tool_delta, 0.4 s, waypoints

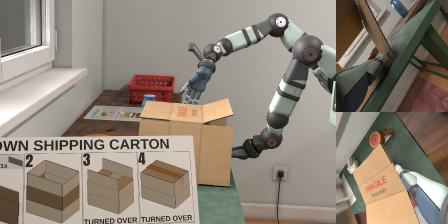R 106 282 1675, -9 12 -99, -37 92 14, 23, tips 47 87 63, 21 122 80, 4 124 91, -15 121 82. L 210 545 1567, -27 96 7, 91 28 -30, 24, tips 46 -88 62, 24 -120 82, 4 -129 86, -14 -121 83. Base. Camera 1274, 1 22 98, 100 -4 0

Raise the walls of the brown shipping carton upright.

R510473568503492500498t500500499i500501498m499499501r500500500 L473502506493510534485t501501500i498503502m500507506r500501501 B500500500
